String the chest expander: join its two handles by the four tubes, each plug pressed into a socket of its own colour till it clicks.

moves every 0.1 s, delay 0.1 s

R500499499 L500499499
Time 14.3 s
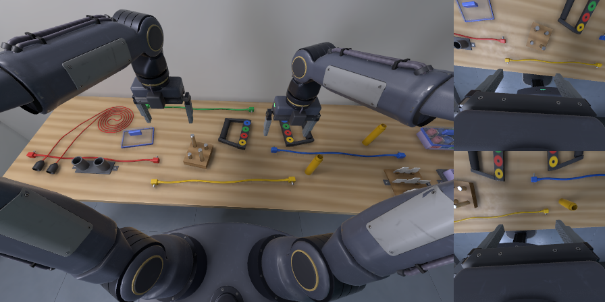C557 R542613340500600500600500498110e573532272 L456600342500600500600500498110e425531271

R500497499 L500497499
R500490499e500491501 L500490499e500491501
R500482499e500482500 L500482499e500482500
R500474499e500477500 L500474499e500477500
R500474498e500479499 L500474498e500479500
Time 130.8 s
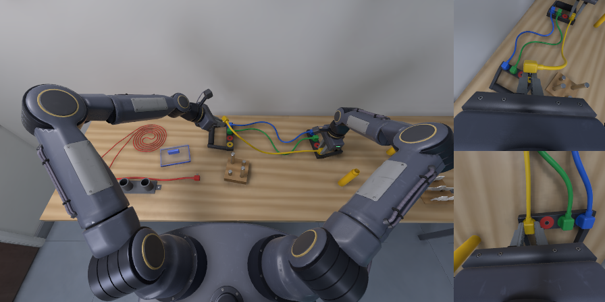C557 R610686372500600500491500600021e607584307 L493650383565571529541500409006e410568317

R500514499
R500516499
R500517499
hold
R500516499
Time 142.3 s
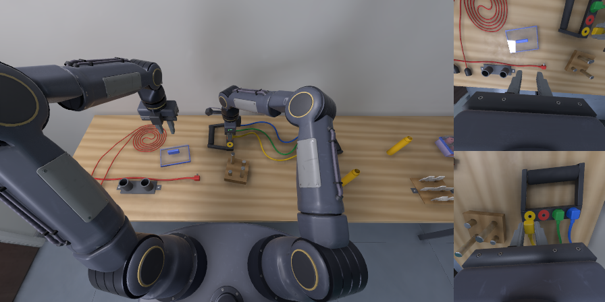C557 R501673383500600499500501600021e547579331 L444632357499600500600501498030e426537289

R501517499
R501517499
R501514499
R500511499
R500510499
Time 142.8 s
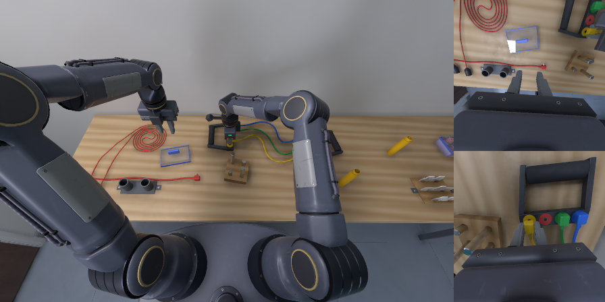C557 R501682383501600500500500600021e546584332 L444632357499600500600501498030e426537289

R501510499
R501511499
R501512499
R501511499
R501510499
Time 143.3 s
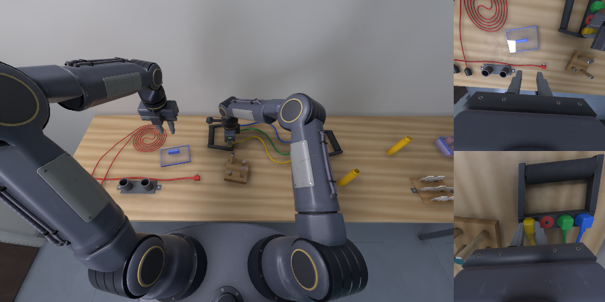C557 R501686384501600500500500600021e545587334 L444632357499600500600501498030e426537290

hold
hold
R501513499
R501516499
R501520499
R501522499
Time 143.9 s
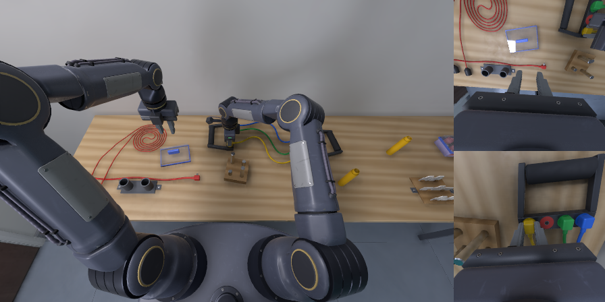C557 R501687384501600500500500600021e545587334 L444632358499600500600501498030e426537291

hold
R501518499
R501511499
R501503499
R501502499
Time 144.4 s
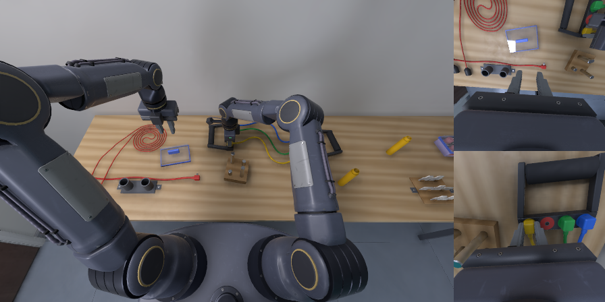C557 R501687384501600500500500600021e545588334 L444632358499600500600501498030e426537291

hold
R501501498
hold
R501501498500500500511
R501500498
hold
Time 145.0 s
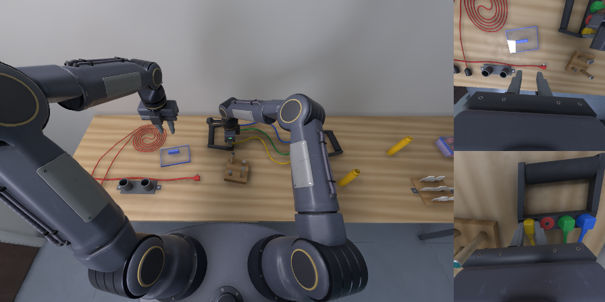C557 R501687383500600500500500600021e545587333 L444632357499600500600501498030e426537289

R501499498
R501496499
R500485499
R500472499
R500456499
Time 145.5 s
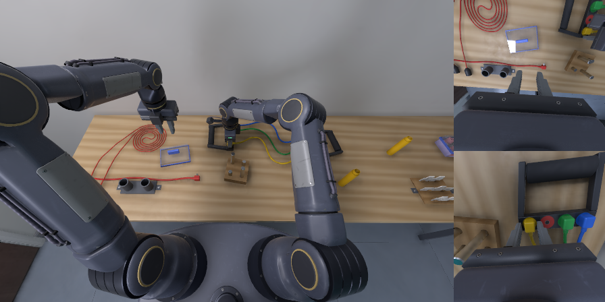C557 R501685383501600500500500600032e545585333 L444632357499600500600501498030e426537289

R503445498500502500500
R510438494500508500500e515466485
R519439488500516500500
R531438483500527501500
R539439478499535501500
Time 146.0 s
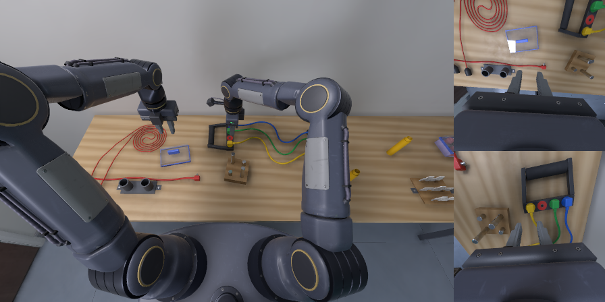C557 R504661382501600501508499600032e552568325 L444632357499600500600501498030e426537289

R544445475499539501500
R543457475499539500500
R545472475499540500500
R544487475499539500500
R545496475499539500500
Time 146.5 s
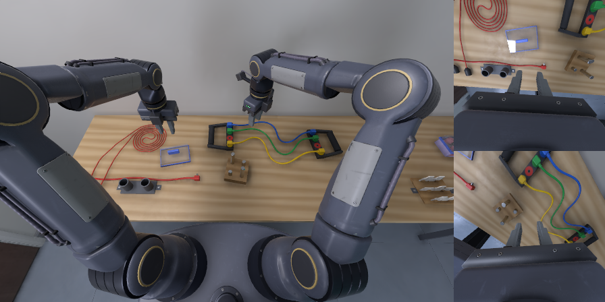C557 R526633369499600500571500570032e565548306 L444632357499600500600501498030e426537290

R544499475499539500500
R541500476500537500500
R536500479500533500500 L500499499
R526499485500523500500
R514499492499512500500
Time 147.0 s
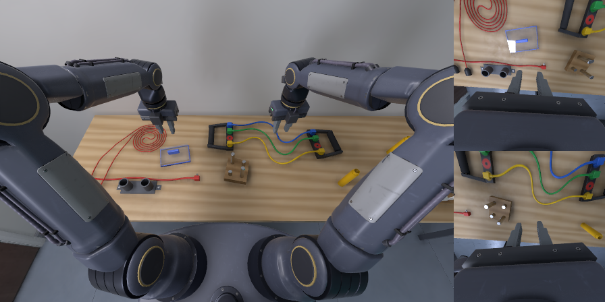C557 R548632357499600501599501510032e572539290 L443632357499600500600501498030e426537290

R506500496499505500500
R502500498500502500500
hold
R499499499
hold
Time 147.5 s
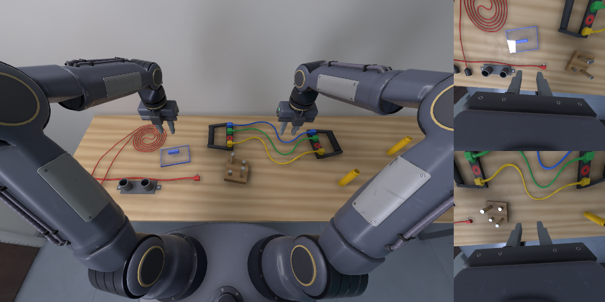C557 R552632355499600500600501498032e573538288 L443632357499600500600501498030e426537290

B496507500
B489519500
B481532500
B475542501
B470549501
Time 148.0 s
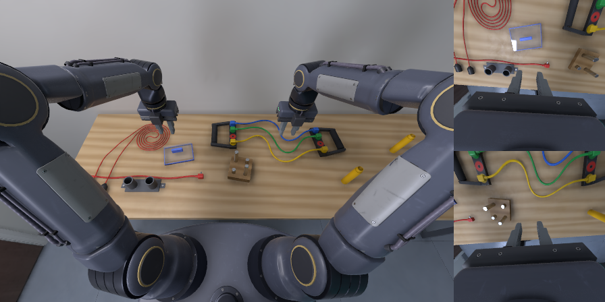C557 R551632355498600500600502498032e572538287 L443632357499600500600501498030e424537289

B469551500
B470550500
B475543500
B479535500
R502500500 B487522500
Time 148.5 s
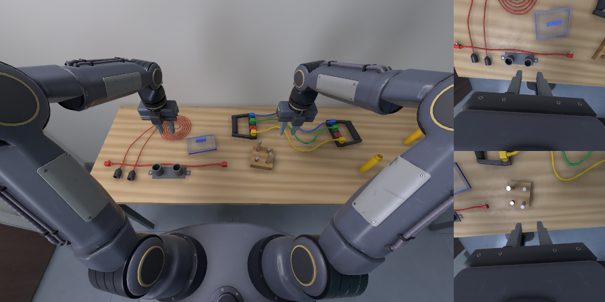C557 R551632356499600500600501499032e574539288 L444632358500600500600500498030e426537290

R503500499500500500500 B494509500
hold
hold
hold
hold
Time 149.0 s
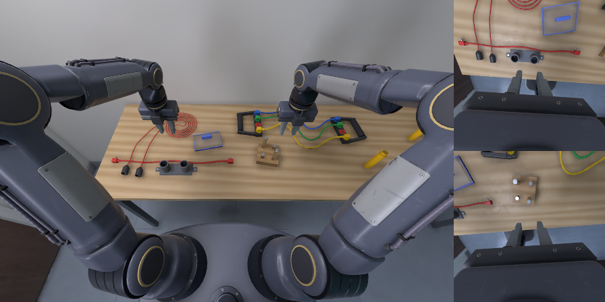C557 R552632355499600500600501498032e573539288 L444632357499600500600501498030e425537290

hold
hold
hold
R500499499500500500504 L509499499
L521499500
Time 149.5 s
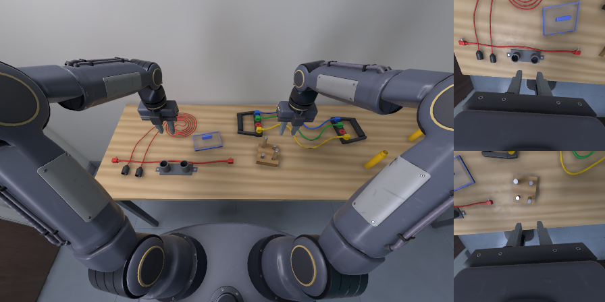C557 R551632355499600500600501499032e573538288 L444632357499600500600501498030e426537290

L540499502
L555500503
L566505503
L569513503
L569528503
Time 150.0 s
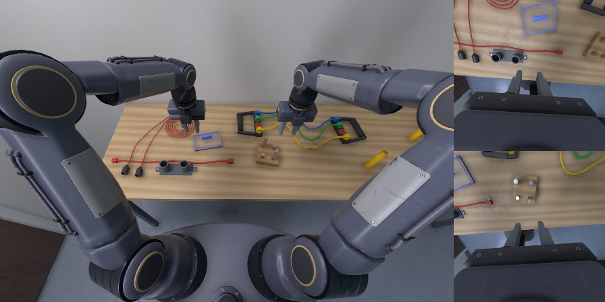C557 R551632355499600500600501499036e573538288 L469633359499600500600501498030e434539296

L568543503
L558552502
L548556502
L529554501
L513549500
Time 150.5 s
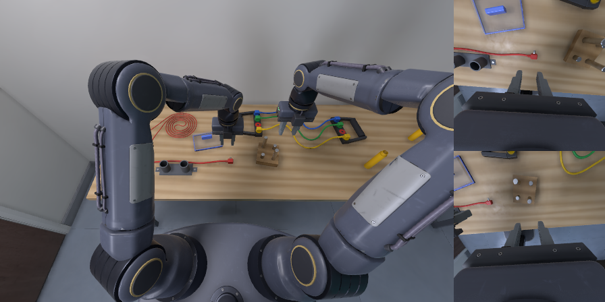C557 R551632355499600500600501499036e573538288 L499657360499600500600501498030e456550312

L502537500
L498523500
L498511499
hold
L499500499
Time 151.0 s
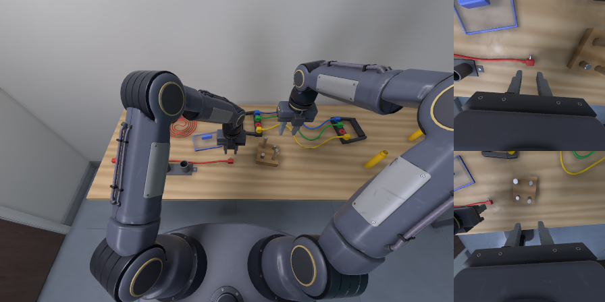C557 R551632355499600500600501499036e573538288 L501672361499600500600501498030e463559319

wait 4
R498500499 L498499500
hold
hold
hold
L500504501
L500510504
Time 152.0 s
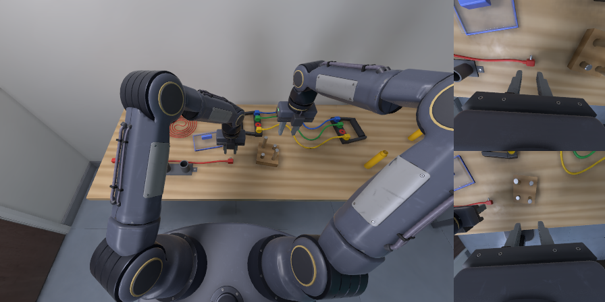C557 R551632355499600500600501499036e573538288 L501672361499600500600501498030e463559319

L500519509
L500525513
L500529512500500499500
L500530509
L500528504
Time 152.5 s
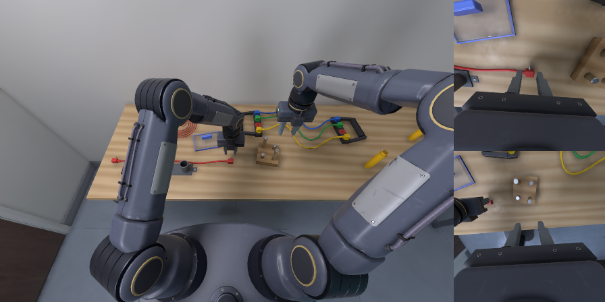C557 R551632355499600500600501499036e573538288 L501682366500600500600500498030e465568324

L500524501
L500517499
L499509499
L499503499
L499500499
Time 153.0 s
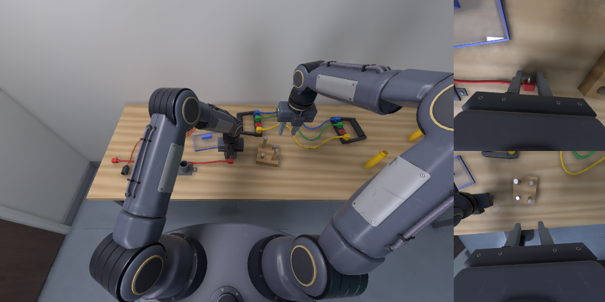C557 R551632355499600500600501499036e573538288 L502693367500600500600500498030e467576328

hold
hold
L499499499500500500470
hold
hold
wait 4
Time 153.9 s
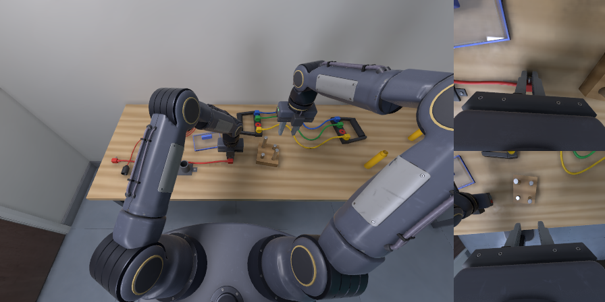C557 R551632355499600500600501499036e573538288 L501694367500600500600500498007e467576328

hold
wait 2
L499491499
R499499499501501502500 L498480500
R494498500503504506500 L490463501
R487497501504506509500 L481450502500499500500
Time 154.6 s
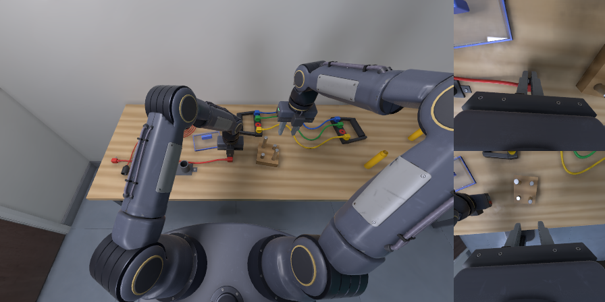C557 R551632355497600501600503497036e573538287 L501688367500600500600500498006e467573327

R469494503506508513500 L469440504499495497500e460465485
R451493506506509516500 L460437505496490494500
R438491509506510518500 L453437506492482490500
R432490510506510518500 L454438507489475486500
R431490510505510518500 L455441507486470484500
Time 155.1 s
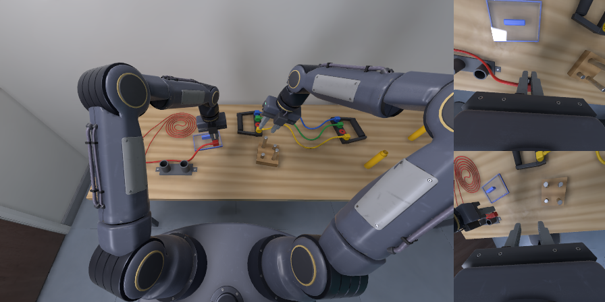C557 R529629359472595513594529484036e574538286 L483657370511599494598490518006e446556318

R431490509504510519500 L456447506483469484500
R432490510504509519500 L459463506480470484500
R432490510504508519500 L464479505478471486500
R429490511503508519500 L474492503475471487500
R430492511502507517500 L486498501475473488500
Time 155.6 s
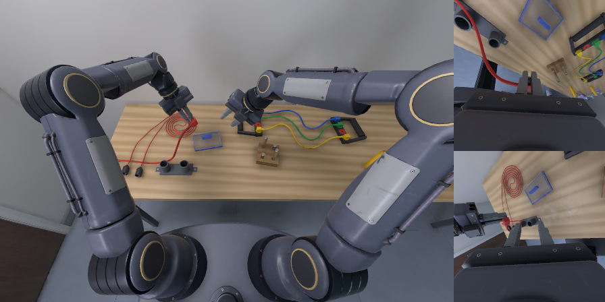C557 R494624365447580526576559472036e568540293 L462637374545587478569482570006e426555314

R436500511502505512500 L496500500478479490500
R444509512502503507500 L499499500483485493500
R457517512501501504500 L501499499490491496500
R471520510 L501500499496496499500
R483517507
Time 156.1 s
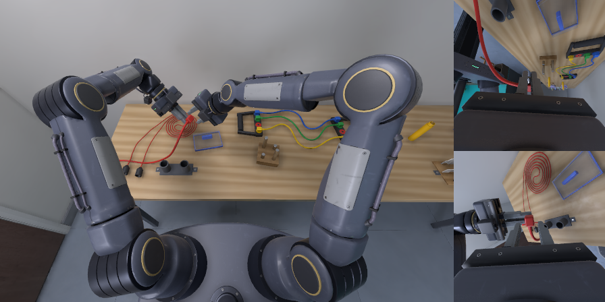C557 R467627370437571531564570469036e555546306 L460637374563571470544499590006e420565319

R489512504
L501499498
R499501500
R501499499
hold
hold
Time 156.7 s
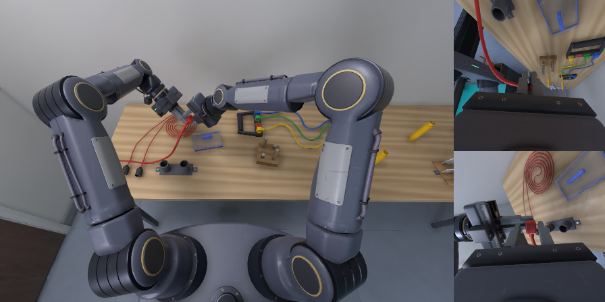C557 R461632373436571531563571469036e549550311 L460637374563571470543500590006e420565319

hold
hold
hold
R502499499 L502499499
hold
hold
hold
R501499498500500500464
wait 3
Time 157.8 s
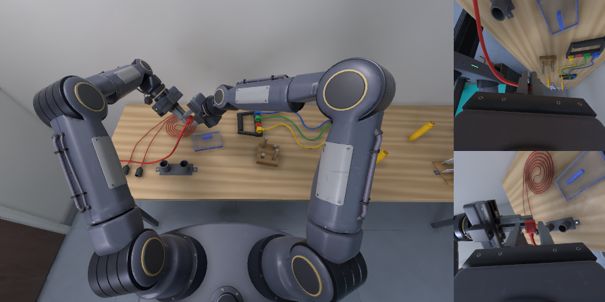C557 R462632373436571531564571469036e550550310 L460637374563571470543500590006e421565319

hold
hold
hold
hold
L502500498500500500524
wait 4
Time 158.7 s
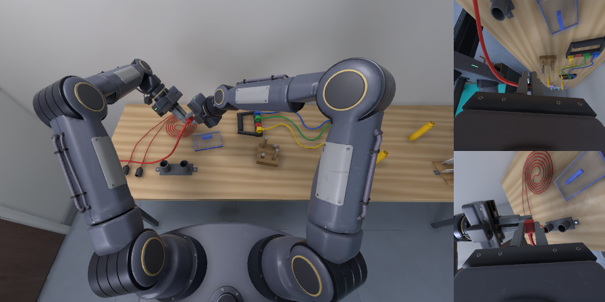C557 R462632373437571531564570469021e550550310 L460637374564571470543500590006e420565319

R501500499
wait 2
L500499499
hold
L497496501
L492490503
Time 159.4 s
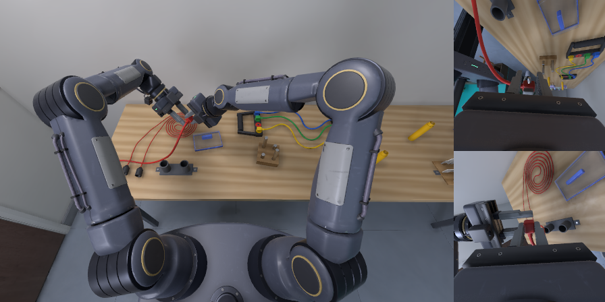C557 R462632373436571531564571469021e550550310 L460637374563571470543500590030e420565319

L486484505
L480480506501501500500
L472483503504504502500
L463491497510508504500
L451496492515513506500
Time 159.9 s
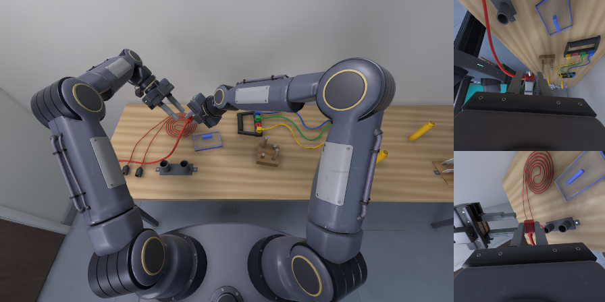C557 R462632373436571531564571469021e550550310 L451630377562572470545498589030e419565319

L440498488519518508500
L435499487519520510500
L433499487519521510500
L432500487518522511500
L434501487516523512500
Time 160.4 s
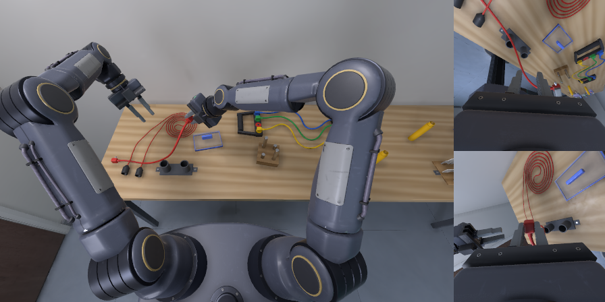C557 R462632373436571531564571469021e550550311 L420629372543588479571481567030e411558309

L434508487515524513500
L433520487514524513500
L432535486513524513500
L434548487512524514500
L444555489509521513500
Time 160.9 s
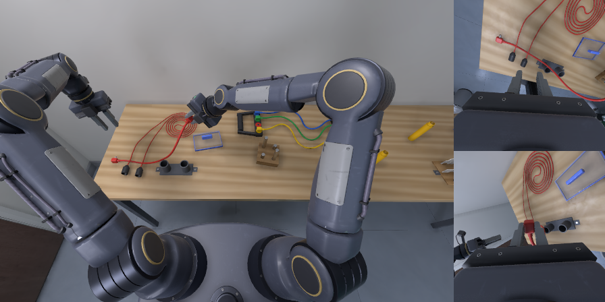C557 R462632373436571531564571469021e550550311 L384638365516598492595487527030e403556301

L458558492506517510500
L475553495504511507500
L490546497e488521508
L499535499
L502522499
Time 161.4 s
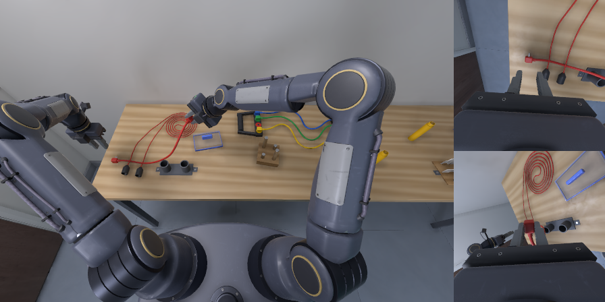C557 R462632373436571531564571469021e550550311 L365666362500600500600500501030e395565302

L501509500
L501502499
hold
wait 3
L502498499
hold
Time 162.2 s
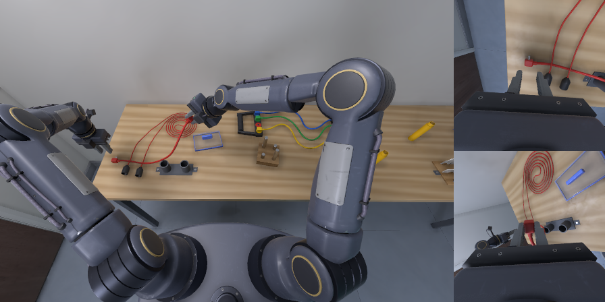C557 R462632373436571531564571469021e550550311 L365672362500600500600500501030e394568304

hold
hold
R505503500 L507502494500500500518
R509507501 L515507488500501500500
R517514503 L526514479
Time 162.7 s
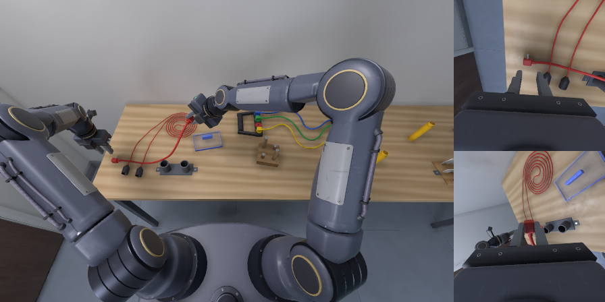C557 R463633373437571531564571469021e551550311 L367673360500600500600500501030e394568303

R523519505 L534521473500501500500
R526523507 L533525472500501500500
R527524507 L527527477
R527524506 L516527487
R527524506 L508526494
